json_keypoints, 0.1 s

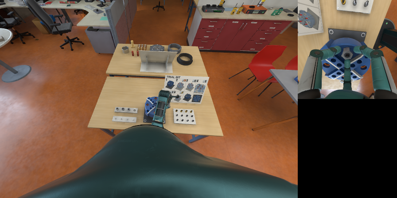R 502 -178 200, 0 0 -100, -83 56 0, 40, tips 0 -28 152, 24 14 152, -25 14 153. Camera 98 -7 962, 53 -5 -85, -9 -100 0
{"arm": {"points": [502.2, -178.0, 320.2, 526.6, -194.8, 200.1, 477.0, -161.6, 200.3], "thumb": [0.0, -28.2, 152.3], "index": [24.1, 13.9, 152.2], "middle": [-24.5, 14.2, 152.8]}}

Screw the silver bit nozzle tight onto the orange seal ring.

{"arm": {"points": [502.2, -178.5, 319.1, 527.3, -194.5, 199.0, 476.4, -161.9, 199.3], "thumb": [0.0, -28.9, 151.9], "index": [24.8, 14.4, 152.1], "middle": [-24.6, 14.3, 152.8]}}
